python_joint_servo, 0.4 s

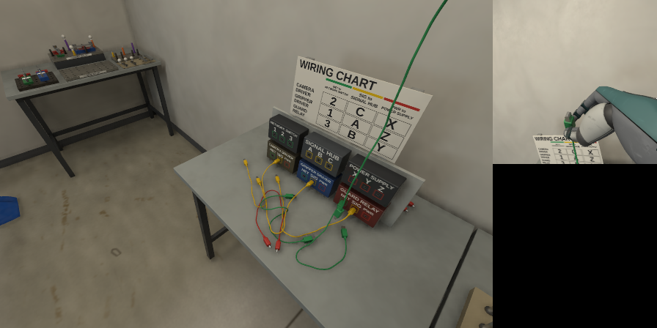R joints -48 -5 69 39 60, 392 425 705, 9 88 -47, 97 4 26, 3, tips 13 34 124, 16 59 124, 7 45 62. Torso joints 598. Base. Head 60 41. Camera -18 246 708, 37 65 -66, 87 -50 0
arm.servo_j([-0.838, -0.085, 1.204, 0.673, 1.048])
arm.gripper.move(0.003)
arm.move_thumb(0.013, 0.034, 0.124)
arm.move_index(0.016, 0.059, 0.124)
arm.move_middle(0.007, 0.045, 0.062)
torso.move(0.598)
base.move(0.000, 0.000, 0.000)
head.move(1.050, 0.723)

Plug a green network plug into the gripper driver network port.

arm.servo_j([-0.925, -0.085, 1.201, 0.675, 1.048])
arm.gripper.move(0.000)
arm.move_thumb(0.017, 0.051, 0.118)
arm.move_index(0.019, 0.044, 0.119)
head.move(1.049, 0.723)
